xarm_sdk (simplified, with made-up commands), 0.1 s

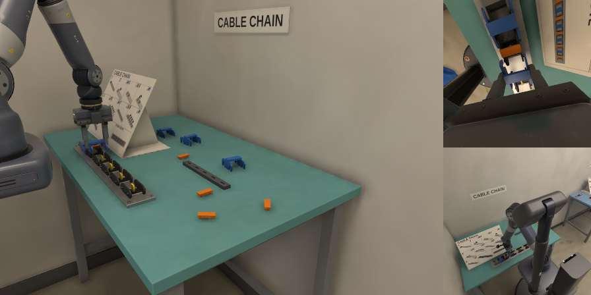R 342 168 67, 0 0 -100, 100 -1 0, 51. Base. Camera 64 -901 414, 57 75 -33, 80 -60 1
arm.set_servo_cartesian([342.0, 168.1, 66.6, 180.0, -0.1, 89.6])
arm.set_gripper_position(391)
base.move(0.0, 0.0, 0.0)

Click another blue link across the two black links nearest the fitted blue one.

arm.set_servo_cartesian([341.4, 168.9, 60.1, 180.0, -0.1, 89.6])
arm.set_gripper_position(316)
base.move(0.2, -0.1, 0.0)
